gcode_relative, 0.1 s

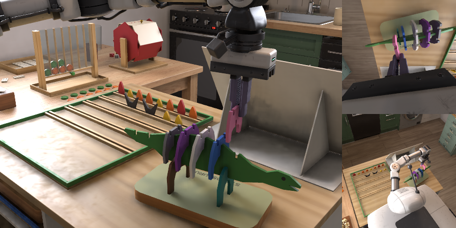R 583 -521 218, 0 1 -100, -13 99 1, 5. Base. Camera -56 -838 487, 74 56 -37, 60 -80 0

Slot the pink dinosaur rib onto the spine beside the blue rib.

G91 G1 X-0.8 Y-1.7 Z-11.1 A0.0 B0.0 C0.0 S0.2
